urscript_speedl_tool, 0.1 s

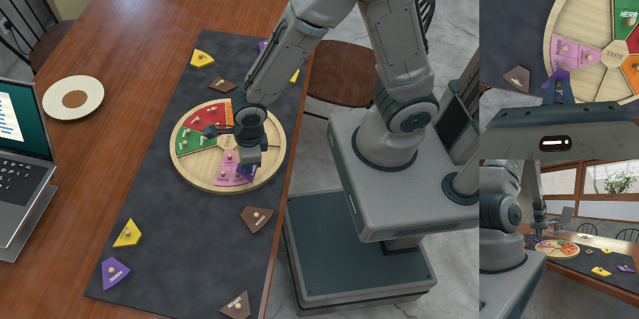R 12 844 561, 0 100 0, -12 0 99, 11. Base. Camera 1661, -1 82 57, 100 1 0

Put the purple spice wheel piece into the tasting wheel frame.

speedl(in_tool([-0.081, 0.240, 0.010, 0.02, 0.01, -1.06]), a=5)
rq_move(255)
set_base([0.000, 0.000, 0.00])
